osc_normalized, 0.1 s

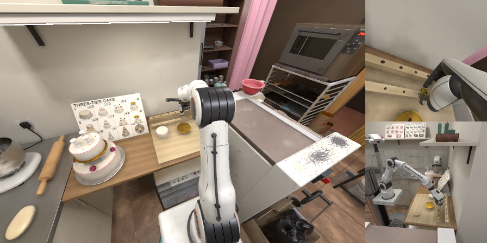R 747 -140 994, 0 0 -100, 94 -34 0, 10, tips 21 44 177, 22 88 178, 9 62 94, -14 58 84, -30 58 76. Base. Camera 21 126 1599, 70 -26 -66, -35 -94 0

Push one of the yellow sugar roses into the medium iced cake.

[-0.032, 0.071, 0.105, 0.000, 0.000, 0.000, 1.00, 0.000, 0.000, 0.000, 0.000, 0.000, 0.000, 0.000, 0.000, 0.000, 0.000, 0.000, 0.000, 0.000, 0.000, 0.000, 0.000, 0.000, 0.000]
